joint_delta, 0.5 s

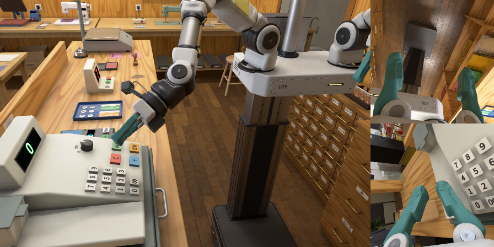R joints 76 50 42 93 51 -35 168, 467 -645 262, 43 -75 -50, -71 7 -70, 11. L joints 9 42 67 74 142 -87 -127, 461 -64 383, 0 0 -100, 0 -100 0, 72. Torso joints 905. Camera 998 -592 610, -85 15 -51, 15 99 3

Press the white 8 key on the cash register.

R542591547472312478525500 L501500500501500500500500
